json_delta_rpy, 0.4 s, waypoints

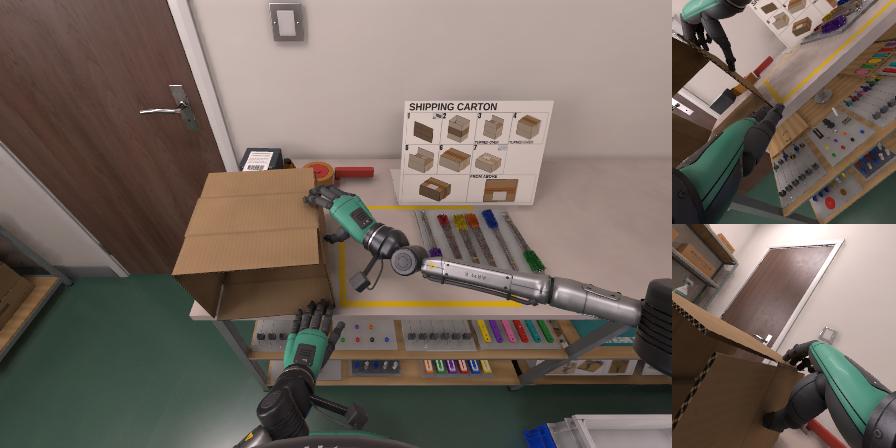R 525 36 976, 51 60 -62, 47 40 78, 85, tips 15 -2 124, 21 98 125, 4 99 125, -12 96 122, -27 95 107. L 302 36 787, 23 -3 -97, -96 15 -24, 29, tips 55 -104 74, 27 -143 97, 4 -153 102, -18 -144 98, -39 -121 88. Base. Head 0 45. Camera 93 0 1417, 69 0 -73, 0 -100 0

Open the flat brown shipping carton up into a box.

{"right": {"position": {"x": 1.1, "y": -0.3, "z": -3.7}, "rotation": {"roll": -0.2, "pitch": 0.6, "yaw": -0.1}, "grip": 0.73, "thumb": {"thumb_x": 0.3, "thumb_y": 0.1, "thumb_z": -0.1}, "index": {"index_x": -1.1, "index_y": -4.1, "index_z": 0.1}, "middle": {"middle_x": 0.1, "middle_y": -6.0, "middle_z": 0.1}, "ring": {"ring_x": 0.0, "ring_y": 0.7, "ring_z": 0.0}, "little": {"little_x": -0.2, "little_y": 1.4, "little_z": -0.8}}, "left": {"position": {"x": -15.6, "y": 5.4, "z": 38.3}, "rotation": {"roll": 0.0, "pitch": 4.0, "yaw": 0.1}, "grip": 0.25, "thumb": {"thumb_x": 0.0, "thumb_y": 0.0, "thumb_z": -0.1}, "index": {"index_x": 1.1, "index_y": -0.6, "index_z": -0.4}, "middle": {"middle_x": -1.0, "middle_y": 8.6, "middle_z": 9.1}, "ring": {"ring_x": -0.5, "ring_y": -0.1, "ring_z": -1.1}, "little": {"little_x": -0.9, "little_y": -2.1, "little_z": -2.9}}, "base": {"forward": -0.1, "left": 0.0, "turn_left": 0.0}}
